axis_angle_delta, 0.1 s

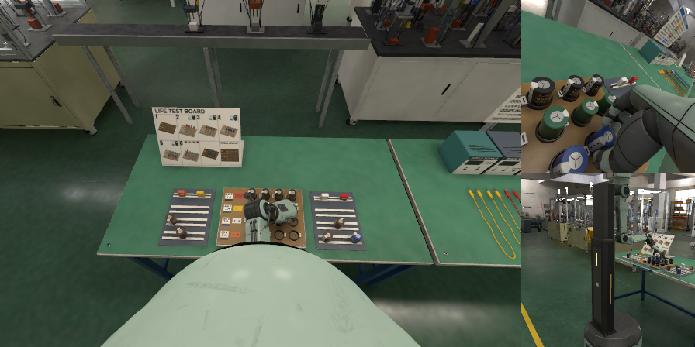R 508 -85 66, 0 0 -100, 49 -87 0, 43, tips 20 25 148, 31 87 150, 8 87 150, -14 49 78. Base. Head 0 55. Camera 102 0 978, 57 0 -82, 0 -100 0

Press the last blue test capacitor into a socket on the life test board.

position: 0.0 0.0 0.0; gripper: 4.3; thumb: 0.0 0.1 0.0; index: 0.0 -0.1 0.0; middle: 0.0 0.1 0.0; ring: 0.0 -0.1 0.1
base: 0.0 0.0 0.0
